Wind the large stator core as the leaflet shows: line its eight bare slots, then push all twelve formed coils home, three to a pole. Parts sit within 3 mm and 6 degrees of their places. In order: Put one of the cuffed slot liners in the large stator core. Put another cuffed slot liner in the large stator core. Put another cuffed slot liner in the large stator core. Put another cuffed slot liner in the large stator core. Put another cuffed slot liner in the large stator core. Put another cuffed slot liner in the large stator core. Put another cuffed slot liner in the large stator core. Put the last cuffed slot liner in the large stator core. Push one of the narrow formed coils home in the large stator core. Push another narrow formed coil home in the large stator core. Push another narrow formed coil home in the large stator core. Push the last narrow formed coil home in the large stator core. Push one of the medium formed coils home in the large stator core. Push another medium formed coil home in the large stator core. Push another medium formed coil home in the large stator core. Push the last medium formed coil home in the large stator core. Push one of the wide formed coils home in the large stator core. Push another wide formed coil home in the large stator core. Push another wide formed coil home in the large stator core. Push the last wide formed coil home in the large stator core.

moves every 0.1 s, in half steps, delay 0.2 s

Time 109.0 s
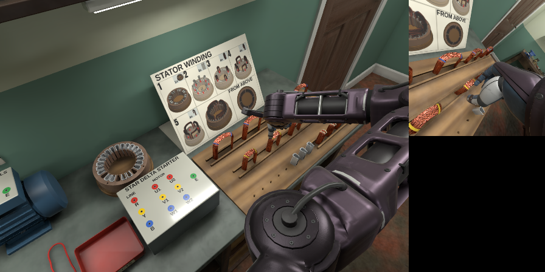C548 R548633372500600499551501586014t513520605i513558606m505536562r492534555l482533550e583560312

R565524466498534499500
R553530471498528499500
R537534478500520500500
R517538487501510498500
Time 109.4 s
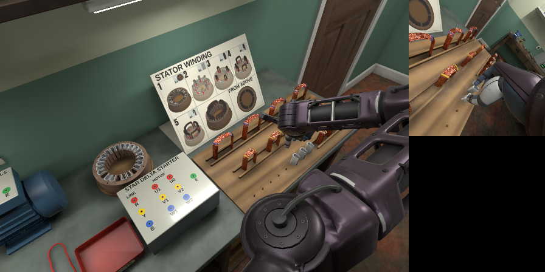C548 R563638364499600499574501568014t513520605i513558606m505536562r492534555l482533550e585556308

R501536494
R496522500
hold
hold
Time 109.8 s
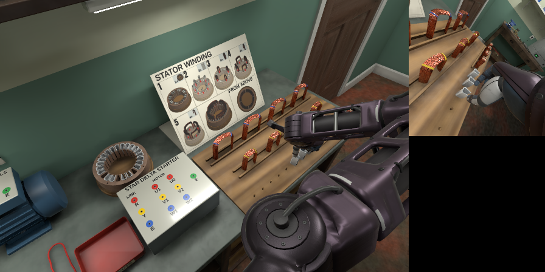C548 R569646361499600500580501560014t513520605i513558606m505536562r492534555l482533550e585559309

hold
hold
hold
R496500500
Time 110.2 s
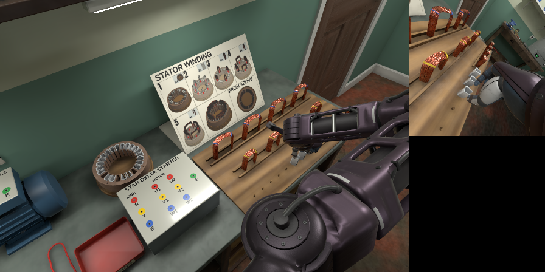C548 R568647361500600500580500561014t513520605i513558606m505536562r492534555l482533550e585559309

hold
R496500500
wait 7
R497506501
R498512503
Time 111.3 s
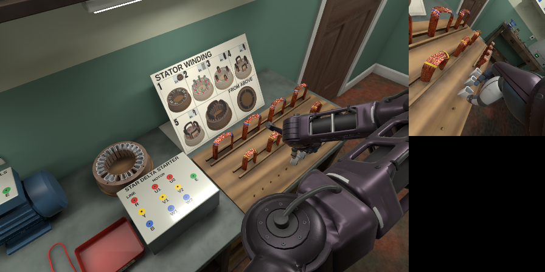C548 R568647362500600500580500561014t513520605i513558606m505536562r492534555l482533550e585560310

R498516503
R499518502
R498518499
R498516499
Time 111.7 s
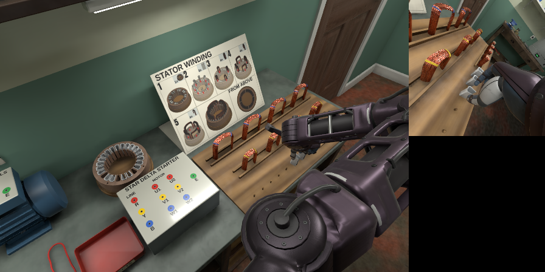C548 R568650362500600500580500560014t513520605i513558606m505536562r492534555l482533550e584561311

R497512501
R497508501
hold
hold
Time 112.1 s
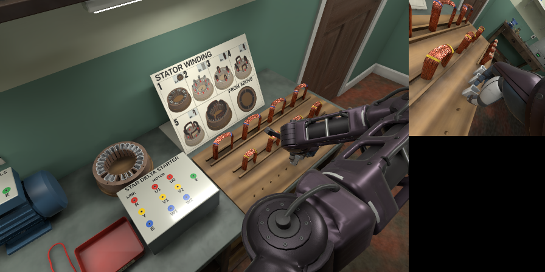C548 R568653362500600500580500561014t513520605i513558606m505536562r492534555l482533550e583563313

Rt500506500i500494500
hold
Ri500494500
Rt500505500i501493500
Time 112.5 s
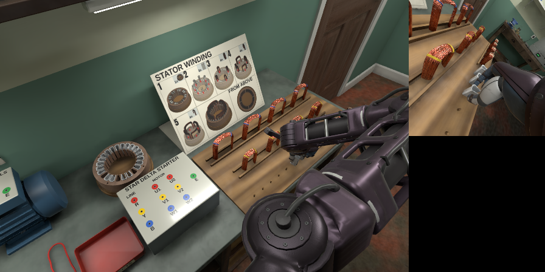C548 R568653362500600500580500561011t513523605i513556606m505536562r492534555l482533550e583563313

Rt500505500i501494500
Rt500505500i501493500
Rt500503499i500496499
Rt500507498i501492497m500500498r500500498l500501499
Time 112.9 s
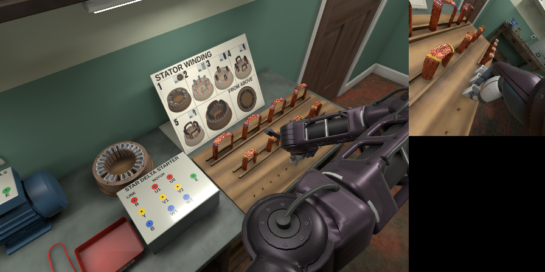C548 R568653362500600500580500561003t513528605i513550606m505536562r492534555l482533550e583563313

Rm500500497l501500498
Rt501510497i502491497r500500497
Rt501509498m500500497l501500498
R498496499
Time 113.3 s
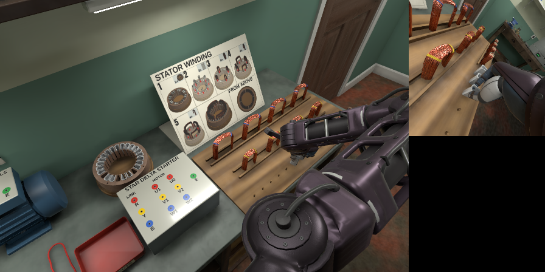C548 R568653362500600500580500561002t512528605i513548606m505536560r492534554l482533549e583563313

R499480497m500500497r500500498l500500498
R498460499
R490440505500496500500
R476430513500488500500
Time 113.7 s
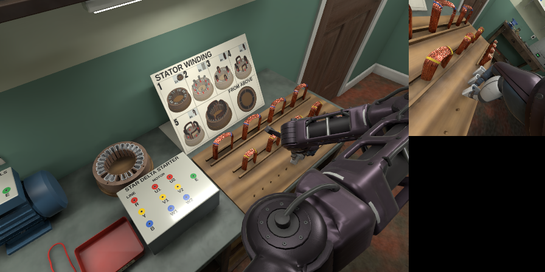C548 R568651362500600500580501561001t512529605i514548606m505537557r492534551l483533547e583562312

R466430522500480500500t502508497m500501499r499501499l500501499
R458434531500474500500
R452436537500472500500e496486502
R448440536500472500500
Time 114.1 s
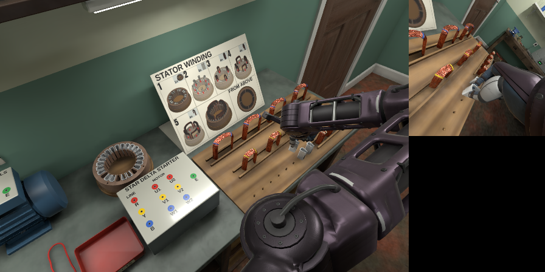C548 R564638365500600500575501567001t512529605i514548606m505537556r492534550l482533546e584556309

R435462526500470500500
R422484516500466500500
R416496512500466500500
R415498509500466500500
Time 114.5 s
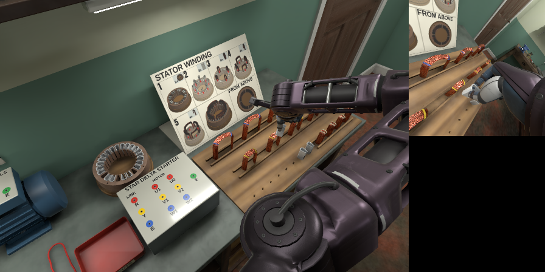C548 R552627373500600499556501583002t513529605i514548606m505538556r491534550l482534545e583553311

R415500509500466500500
R416502508500466500500
R416500508500466500500
R415496509500464500500
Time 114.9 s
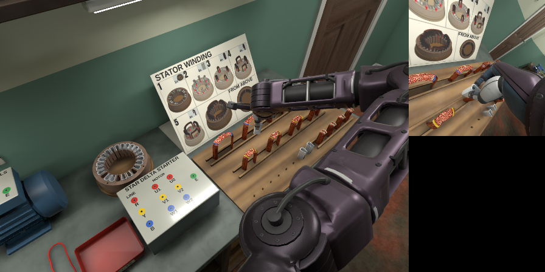C548 R534626375500600499534501594002t513529605i514548606m505538556r491534550l482534545e578555318

R414498507501466503500
R413500501501466503500
R414500495500468500500
R414502488500470500500
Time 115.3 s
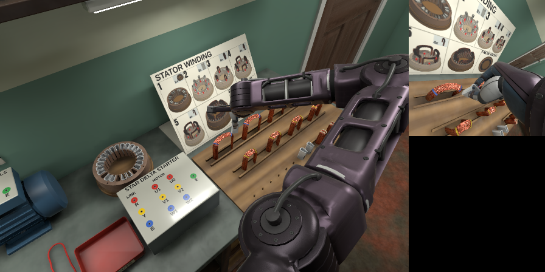C548 R517626377500600499509501600002t513529605i514548606m505538556r491534550l482534545e572558325

R414502483500472500500
R415502482502472501500
R415500482500472500500
R412500480500472500500
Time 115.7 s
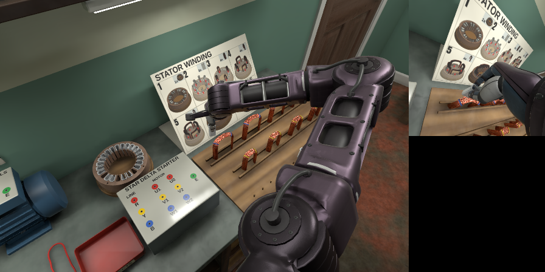C548 R499627375501600499487501599002t513529605i514548606m505538556r491534550l482534545e564562332

R411498481500472500500
R413496482500472500500
R411494481499472502500
R414494481501472503500
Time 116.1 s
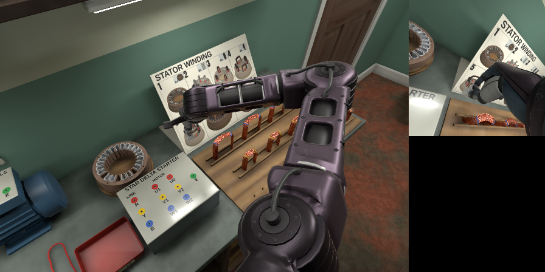C548 R481627372501600499467501594002t513529605i514548606m505538556r491534550l482534545e555568339

R415496479502472501500
R414500476500474500500e440518518
R416500473500476500500t502508498
R416500468502478501500
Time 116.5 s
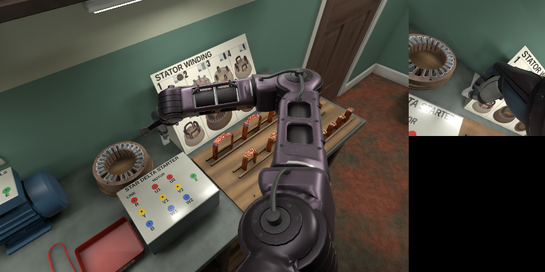C548 R462626369501600499448501586002t513529605i514548606m505538556r491534550l482534545e543574344

R418500465502480501500
R420498466499480502500e435514507
R422498467500480500500
R422500467501480503500
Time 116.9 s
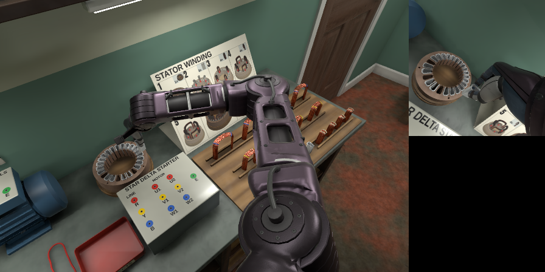C548 R445626362501600499435501576002t514529605i514548606m505538556r491534550l482534545e528578346

R425504469497480505500
R433510471491484511500
R444516480484490516500
R453524486478492522500
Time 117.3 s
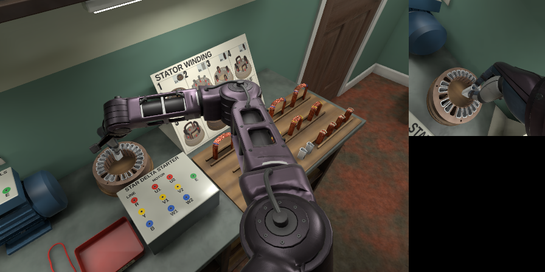C548 R428627356499600497425501566002t514529605i514548606m505538556r491534550l482534545e515581347

R462530489480494521500
R471532490482496517500
R484534492
R496532495497500505500
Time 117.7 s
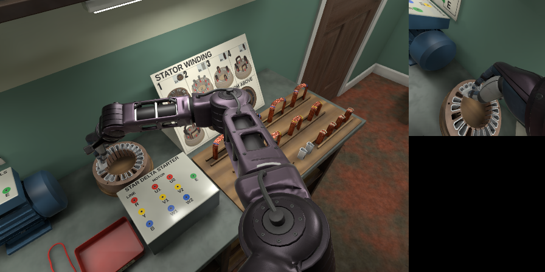C548 R418633353487598483421500562002t514529605i514548606m505538556r491534550l482534545e510585346

R501520498
R503506499
hold
hold
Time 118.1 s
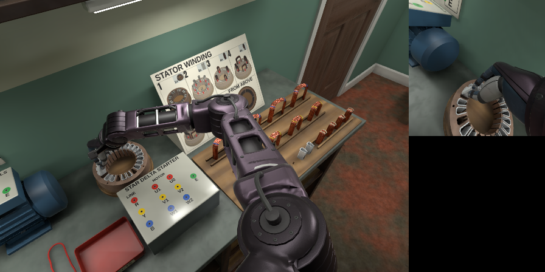C548 R417638353483597480421499561002t514529605i514548606m505538556r491534550l482534545e509588345

hold
hold
hold
R502498497
hold
R502498497
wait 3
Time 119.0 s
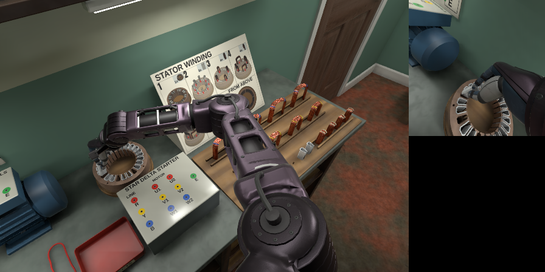C548 R417638353483597480421499561002t514529605i514548606m505538556r491534550l482534545e510588345

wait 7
R499502497502494501500
R498504496503488502500
R498506496
R499506497
R499504497502500501500
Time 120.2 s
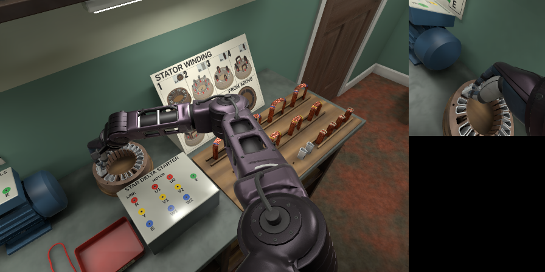C548 R417639353484597480418498557002t514529605i514548606m505538556r491534550l482534545e510589345

R502502497
R502502497
R501502498
R498502499
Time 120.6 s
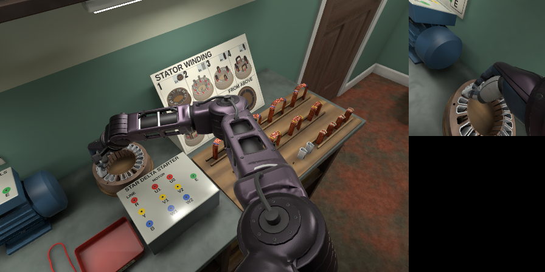C548 R417640352483597481418497557002t514529605i514548606m505538556r491534550l482534545e510589345

hold
R501500498501500498500
R501500498504500498500
R499500497508500495500
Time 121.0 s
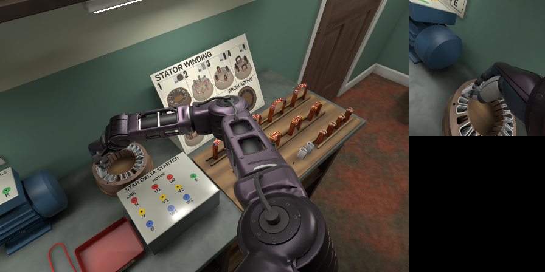C548 R417641353483597481418497557002t514529605i514548606m505538556r491534550l482534545e509590345

R499498495510500492500
R497498493511500490500e486492501
R495500492511500493500
R497500493511500493500
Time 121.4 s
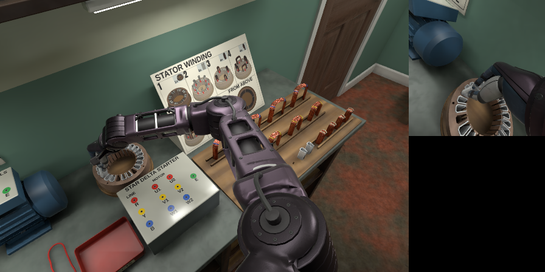C548 R417641353487598485418498557002t514529605i514548606m505538556r491534550l482534545e508589344

R497502493509500493500
R497504493509500493500
R497506493510500492500
R497506493510500492500
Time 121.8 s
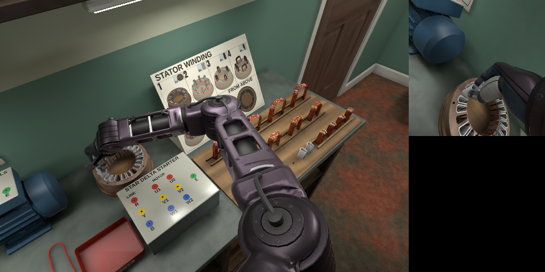C548 R416641352493600493418498557002t514528605i514548606m505538556r491534550l482534545e505589344

R497506493509500493500
R497508493508500495500
R498508496t499508498
R501508498503500499500
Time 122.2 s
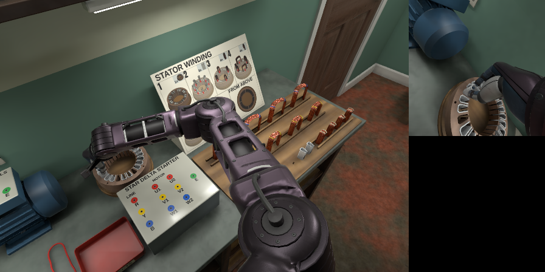C548 R415643351498600500418499557002t514528605i514548606m505538556r491534550l482534545e502589343

R501506498
R499506497
R499504497
R499504497
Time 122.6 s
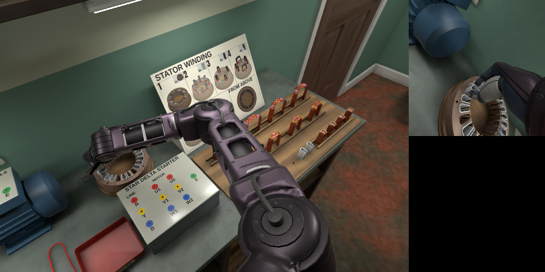C548 R415644351499600501418498557002t514528605i514548606m505538556r491534550l482534545e501590343

R501504498
R501504498
hold
hold
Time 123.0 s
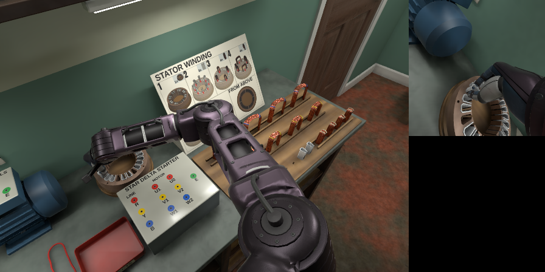C548 R415646351499600501418498557002t514528605i514548606m505538556r491534550l482534545e501591343

hold
Rt500504499i500496499
Rt501500500i500499500
Rt500498500i500502500
Rt500496500i500504500
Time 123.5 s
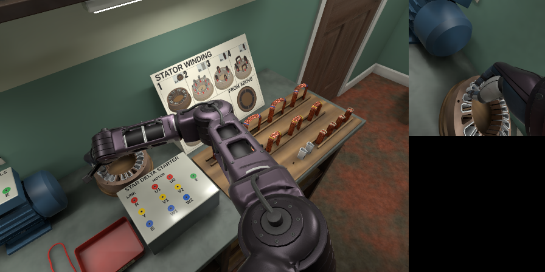C548 R415646351499600501418498557002t514528605i514548606m505538556r491534550l482534545e501591343

Rt499491499i499511499m500500502r500500501l500500501
Rt499493499i499509499m500499503r500499503l500500502
Rt499497499i499506499m500499503r500499504
Rt499500500i499501500m500499504r500500504l500500502
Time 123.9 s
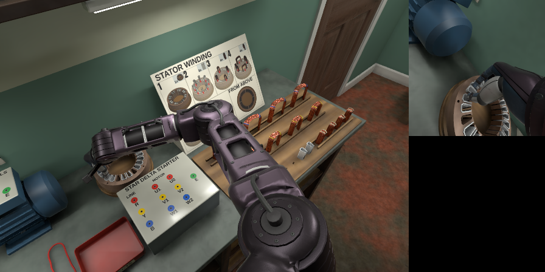C548 R415646351499600501418498557012t514522605i514555606m505537557r491534550l482534546e501591343

Rr500500502
Rm500500502r500500502l500500501
Rt500501500m500500502l500500501
hold
hold
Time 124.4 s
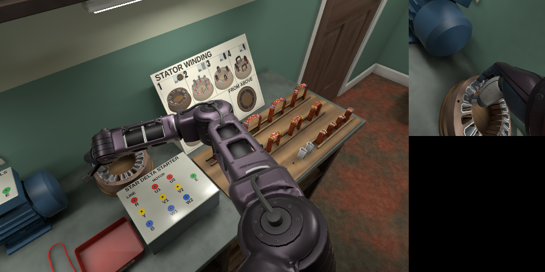C548 R415646351499600501418498557014t513520604i513558605m505536561r491534554l482534548e501591343

R499476497
R504452498m500501500
R527442505499506497500
R555446514498512496500
R572448520498516499500
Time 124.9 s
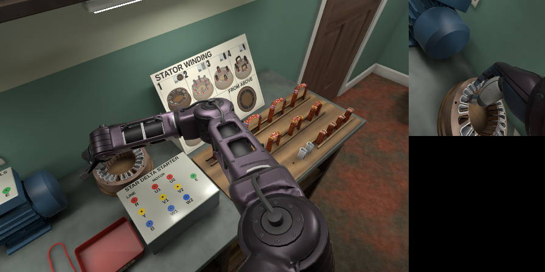C548 R415643351499600501418498557013t513521604i512558605m505536562r491533556l481534549e502589343

R580454522498518499500
R588466525498520496500
R592480525498524496500
R594492526498524499500
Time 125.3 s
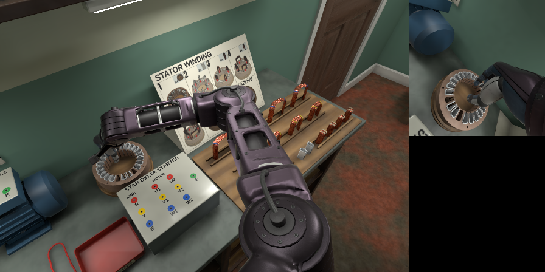C548 R429631355500600500424500565014t513521604i512558605m505537562r491533556l481534549e514583346

R595500529500526500500
R593500528500526500500
R593500528501526498500
R593498528501526498500
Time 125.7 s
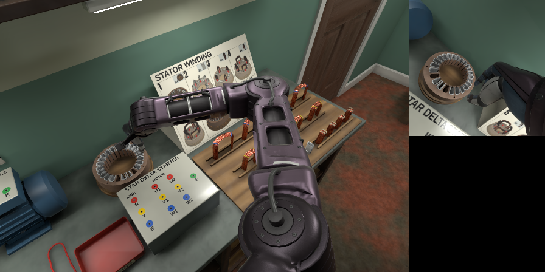C548 R449628361500600499437501577014t513521604i512558605m505537562r491533556l481534549e531579346

R594498531498526499500
R593500528498526499500
R592500525500528500500
R594500522501530498500
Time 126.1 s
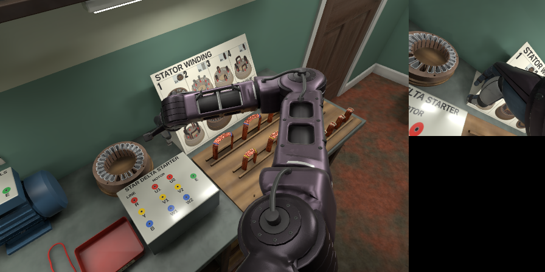C548 R466628366500600500451501587014t513521604i512558605m505537562r491533556l481534549e546572343

R595500520501530498500
R595498517500532500500e553474466
R593496516498532499500
R592498518498532499500
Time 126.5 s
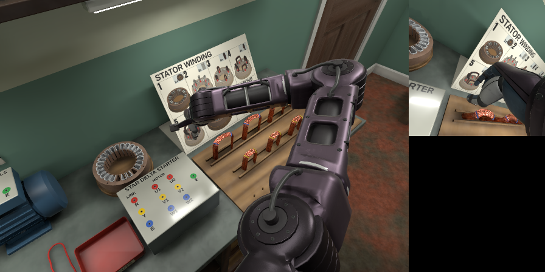C548 R489628372500600499473501596014t513521604i512558605m505537562r491533556l481534549e559565336

R592500518501532498500
R592498518501532498500
R591500520500532500500
R591500520500532500500
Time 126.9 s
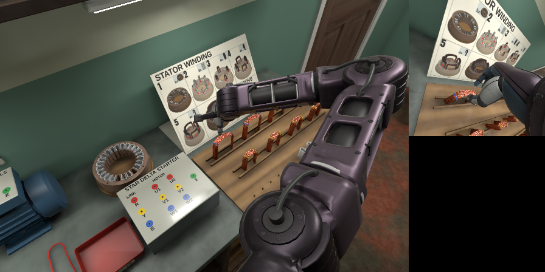C548 R507628375500600499493501600014t513521604i512558605m505537562r491533556l481534549e569560329

R593502521501532498500
R591504515499532497500
R590506505498532499500
R583510489500532500500
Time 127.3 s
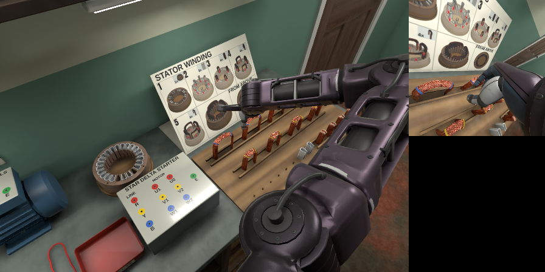C548 R529628380499600499519501598014t513521604i512558605m505537562r491533556l481534549e575556322

R576514478501534498500
R570518472501536498500e517502475
R569520474501536498500
R571520475500534500500
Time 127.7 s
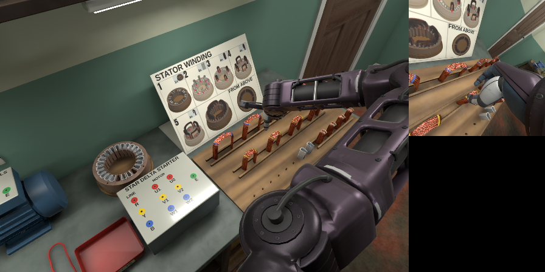C548 R545630379499600499539502592014t513521604i512558605m505537562r491533556l481534549e579553316

R571518475500534500500
R573520472498536499500
R569524471498534499500
R557530476500528500500
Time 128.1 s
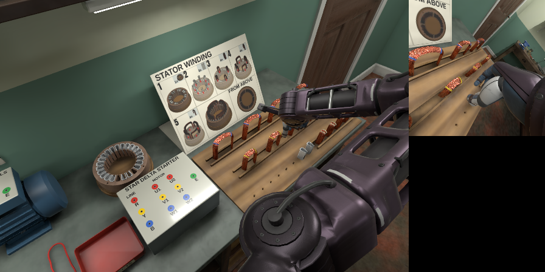C548 R562635373499600499564501577014t513521604i512558605m505537562r491533556l481534549e582553311

R541536483501520498500
R520538491499512497500
R504536498
R497522501
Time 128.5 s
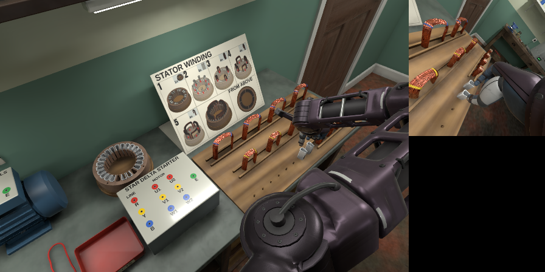C548 R575641368499600499578501562014t513521604i512558605m505537562r491533556l481534549e584555309

hold
hold
hold
hold
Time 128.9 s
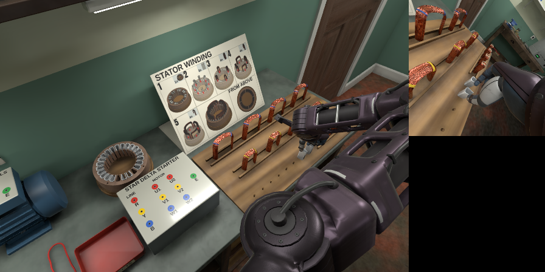C548 R576647368499600499580501560014t513521604i512558605m505537562r491533556l481534549e583557311

hold
R496500500
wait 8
R500506500
R502512501e502514501
R502516501
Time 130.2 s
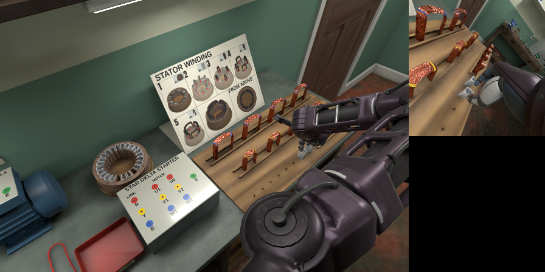C548 R575647368499600499580501560014t513521604i512558605m505537562r491533556l481534549e583557312

R500518500
R498518499
R498516499
R498512499
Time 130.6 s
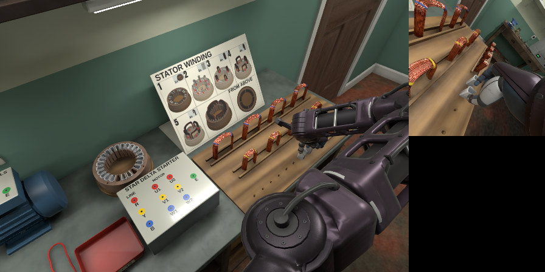C548 R576650368499600499580501560014t513521604i512558605m505537562r491533556l481534549e583560312

R498508499
hold
hold
Rt500505500i501494500l501499501
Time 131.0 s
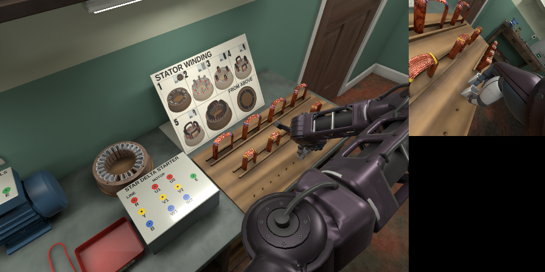C548 R576653368499600499580501560014t513521604i512558605m505537562r491533556l481534549e582561314

hold
Ri500494500
Rt500504500i500494500
Rt499504500i500494500
